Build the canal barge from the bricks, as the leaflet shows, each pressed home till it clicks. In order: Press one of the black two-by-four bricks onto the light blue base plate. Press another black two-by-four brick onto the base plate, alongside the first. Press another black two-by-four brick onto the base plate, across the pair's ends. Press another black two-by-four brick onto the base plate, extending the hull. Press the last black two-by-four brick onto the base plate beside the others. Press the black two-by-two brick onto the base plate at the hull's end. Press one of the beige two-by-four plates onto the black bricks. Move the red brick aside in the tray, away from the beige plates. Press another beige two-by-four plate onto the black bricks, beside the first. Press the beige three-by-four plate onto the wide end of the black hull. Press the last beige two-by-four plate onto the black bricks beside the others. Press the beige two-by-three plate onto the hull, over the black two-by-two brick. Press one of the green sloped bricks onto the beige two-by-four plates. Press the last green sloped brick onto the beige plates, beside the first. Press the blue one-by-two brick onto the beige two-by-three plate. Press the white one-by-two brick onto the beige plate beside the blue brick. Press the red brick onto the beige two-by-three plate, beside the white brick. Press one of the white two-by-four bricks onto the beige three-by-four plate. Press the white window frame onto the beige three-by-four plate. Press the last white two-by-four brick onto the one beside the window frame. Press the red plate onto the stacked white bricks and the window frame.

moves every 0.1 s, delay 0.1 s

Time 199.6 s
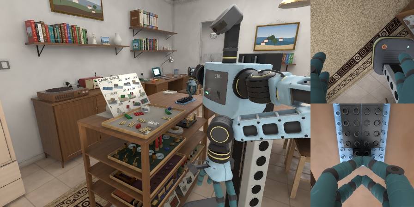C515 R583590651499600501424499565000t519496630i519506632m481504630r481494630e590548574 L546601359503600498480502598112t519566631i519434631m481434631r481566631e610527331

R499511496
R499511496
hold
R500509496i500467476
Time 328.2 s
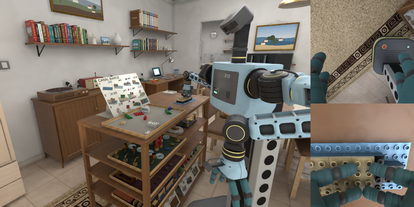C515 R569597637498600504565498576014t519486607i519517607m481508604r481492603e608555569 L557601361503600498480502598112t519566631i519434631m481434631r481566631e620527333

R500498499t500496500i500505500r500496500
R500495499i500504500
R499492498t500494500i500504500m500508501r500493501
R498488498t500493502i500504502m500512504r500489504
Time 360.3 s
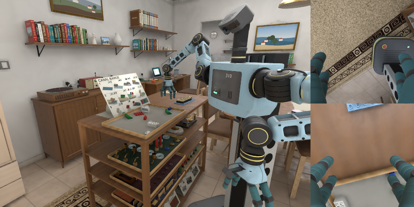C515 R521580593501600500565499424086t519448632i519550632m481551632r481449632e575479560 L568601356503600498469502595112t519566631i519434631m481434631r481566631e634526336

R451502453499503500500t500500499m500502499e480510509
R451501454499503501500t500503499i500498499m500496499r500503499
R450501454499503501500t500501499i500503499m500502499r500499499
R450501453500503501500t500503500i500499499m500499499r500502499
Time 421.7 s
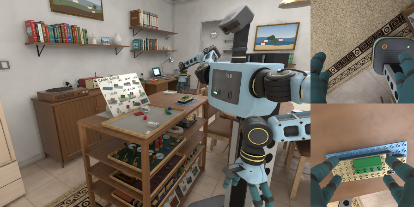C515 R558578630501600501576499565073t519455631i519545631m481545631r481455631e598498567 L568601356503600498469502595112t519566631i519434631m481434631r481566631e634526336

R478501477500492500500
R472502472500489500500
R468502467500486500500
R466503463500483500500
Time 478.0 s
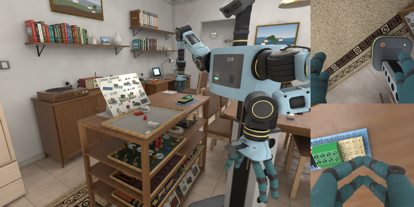C515 R550573613498600499425498434000t518496630i519506631m481506629r481497629e545464554 L568583356503600498469502595112t519566631i519434631m481434631r481566631e634508336

R475499465499476501500t500520488i500469479m500473482r500527481
R479499470500480501500t500514492i500476485m500479488r500520487
R483499475499484501500t500503498i500491495m500492497r500505497
R487499480499487500500t500495501i500503500m500502501r500495501e514496503
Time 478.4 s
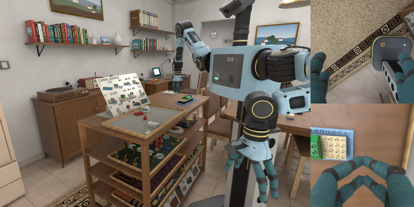C515 R543572602498600498444498417000t518496630i519506631m481507629r481497630e544459549 L568583356503600498469502595112t519566631i519434631m481434631r481566631e634508336

R489500480498489499500t500494501i500504500m500503501r500494501e544494516
R489500480498488500500t500494500i500505500m500504501r500494501e579498530
R486500479500486501500t500496500e600509538
R484500479502484501500e593520536
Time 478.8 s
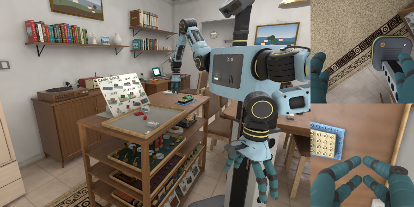C515 R539572596499600496456496410003t518490631i519509631m481509630r481491631e554456550 L568583356503600499469502595112t519566631i519434631m481434631r481566631e634508336

R481499477503481501500t500498500i500502500m500503500r500498500e568524527
R478499472503479501500i500502500r500498500
R476499467502477501500t500498500i500503500m500503500r500497500e518511509
R477500463501476500500
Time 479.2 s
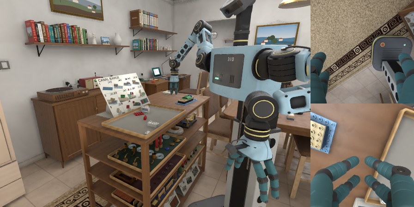C515 R534572589499600496474496403009t518487631i519512631m481512631r481488631e576460558 L568583356503600499469502595112t519566631i519434631m481434631r481566631e634509335

R479501461500475500500t500498500i500503500m500503500r500497500
R481502460500475500500m500502500
R481502460500475501500t500497500i500503500m500503500r500497500
R480502460500475501500t500498500i500502500m500502500r500498500e499506506
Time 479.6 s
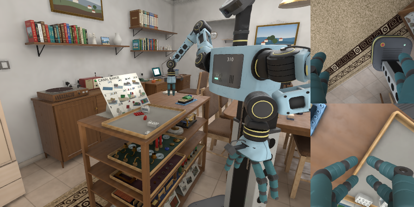C515 R528572577499600497500497400013t518485631i519515631m481515631r481485631e576460558 L568583356503600499469502595112t519566631i519434631m481434631r481566631e634508336

R480502460500475501500t500497500i500503500m500503500r500497500e504512512
R481502460500475500500i500502500m500502500r500498500e507517516
R483503460500475500500t500497500i500503500m500503500r500497500
R483503459500475501500i500502500m500502500r500498500
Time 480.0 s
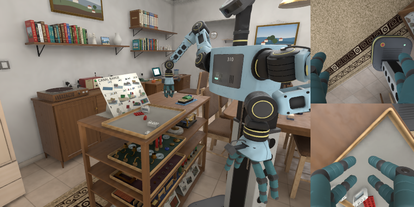C515 R521572564500600497531497405020t518482631i519518631m481518631r481482631e574463561 L568583356503600499469502595112t519566631i519434631m481434631r481566631e634508336

R482504459500475501500t500498500i500502500m500503500r500498500
R481504458500475501500i500502500m500502500r500498500
R481505458499475500500t500498500i500503500m500503500r500497500
R482505458499475500500i500502500m500501500r500498500
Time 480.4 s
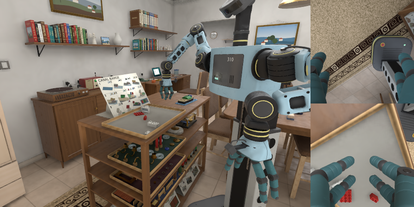C515 R517573553500600498552498415024t518480631i519520631m481520631r481480631e569465563 L568583356503600498469502595112t519566631i519434631m481434631r481566631e634508336

R484506459499475500500t500497500i500503500m500502500r500497500
R484506459500475501500t500498500i500501500r500499500
R484506458500475501500t500497500i500503500m500503500r500497500
R484506457500475501500t500499500i500501500m500502500r500499500
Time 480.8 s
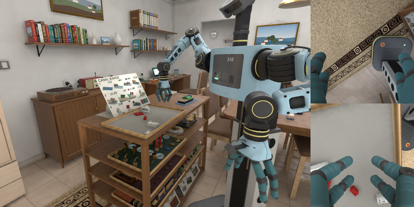C515 R512574541501600497573498432029t518477631i519523631m481522631r481477631e562469566 L568583356503600498469502595112t519566631i519434631m481434631r481566631e634508336

R484507456500475500500t500497500i500503500m500503500r500497500
R485507456500475500500t500499500i500501500r500499500
R485509457499475500500t500497500i500503500m500503500r500497500e477532510
R486510458499475501500
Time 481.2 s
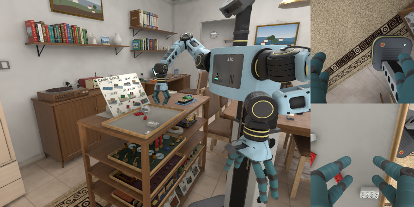C515 R507576528501600498589498454034t518475631i519525631m481525631r481475631e552478568 L568583356503600498469502595112t519566631i519434631m481434631r481566631e634508336

R487510459499474501500
R488510459499475501500e478534502
R489509463500475501500
R489509467500476501500e481517494
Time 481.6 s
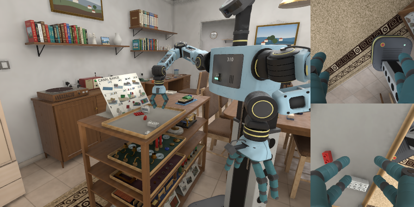C515 R504578516501600498598498480038t518473631i519527631m481527631r481473631e542492571 L568583356503600498469502595112t519566631i519434631m481434631r481566631e634508336

R490510471500476501500
R490510474500476501500
R491510477500475501500
R493510480500475501500
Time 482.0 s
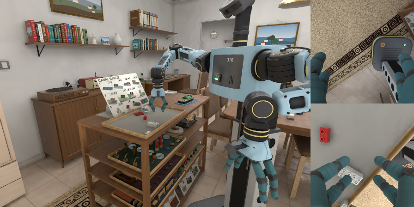C515 R502580507501600499600499507038t518473631i519527631m481527631r481473631e533492565 L568583356503600498469502595112t519566631i519434631m481434631r481566631e635509336

R495510484500475500500
R496510487500475500500
R497510490500475501500
R497509493500475501500
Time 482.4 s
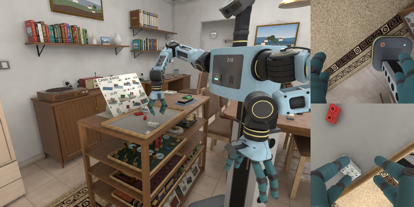C515 R500583502502600499594499534038t518473631i519527631m481527631r481473631e527489559 L568583356503600498469502595112t519566631i519434631m481434631r481566631e635509336

R498508495500478501500
R498506497500482500500
R498505498500487500500
hold
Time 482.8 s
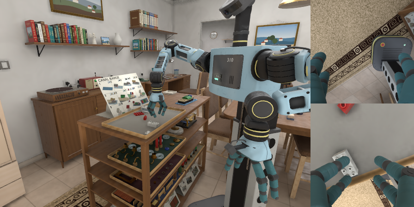C515 R500585500501600499583500556038t518473631i519527631m481527631r481473631e525489557 L568583356503600498469502595112t519566631i519434631m481434631r481566631e635509336

hold
hold
hold
hold
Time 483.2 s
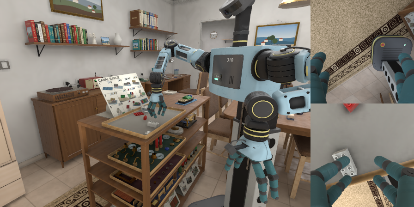C515 R500586500501600499579500561038t518473631i519527631m481527631r481473631e525489557 L568583356503600499469502595112t519566631i519434631m481434631r481566631e635509336

hold
hold
R498502498
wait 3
B500500505
B500500517
R498502498 B500500534
B500500549
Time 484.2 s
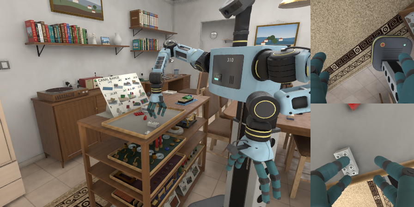C515 R499586498501600499578500563038t518473631i519527631m481527631r481473631e523489555 L570583356503600499467502595112t519566631i519434631m481434631r481566631e637509336

B500500560
B500500567
B500500569
B500500565
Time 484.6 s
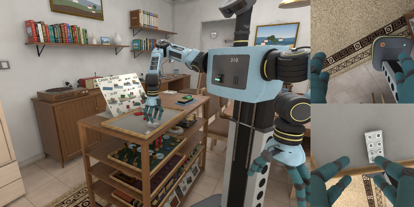C515 R494586480501600499566500575038t518473631i519527631m481527631r481473631e508489539 L588583351503600499452502588112t519566631i519434631m481434631r481566631e658509343

B500500556
B500500543
B501500527
B501501511
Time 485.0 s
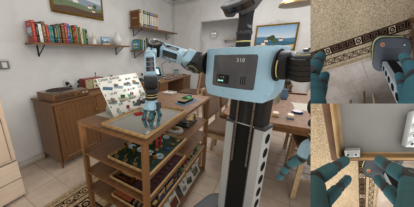C515 R494586461501600500552500585038t518473631i519527631m481527631r481473631e496489522 L608583350503600500438502578112t519566631i519434631m481434631r481566631e677509354

hold
hold
hold
R499501498
